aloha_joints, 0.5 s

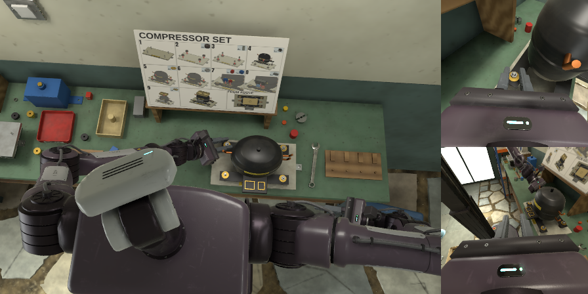R joints 22 110 -97 107 6 67 -158, 175 -368 250, 19 90 -40, 98 -21 0, 24. L joints 37 24 -96 75 5 -2 -134, 437 -103 55, 37 -76 -53, -90 -44 1, 21. Torso joints 942. Base. Camera -10 -103 1339, 32 2 -95, 5 -100 0
[0.638, 0.411, -1.669, 1.314, 0.082, -0.036, -2.344, 0.19, 0.377, 1.923, -1.701, 1.869, 0.105, 1.166, -2.749, 0.22, 0.942, 0.000, 0.000, 0.000]

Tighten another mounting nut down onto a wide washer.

[0.493, 0.363, -1.621, 1.356, 0.333, -0.300, -2.356, 0.19, 0.378, 1.923, -1.700, 1.869, 0.105, 1.166, -2.748, 0.22, 0.942, 0.000, 0.000, 0.000]
